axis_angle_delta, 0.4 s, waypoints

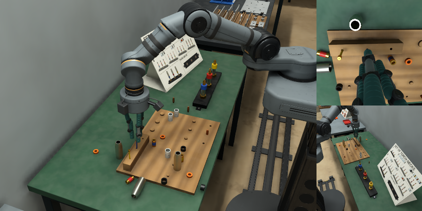R 568 341 109, 0 0 -100, 68 -73 0, 21. Base. Camera 165 1161 892, 29 -76 -58, -93 -36 0

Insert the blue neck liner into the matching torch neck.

position: 0.1 0.1 -1.4; rotation: -0.24 -0.29 0.92 0.1; gripper: 0.0
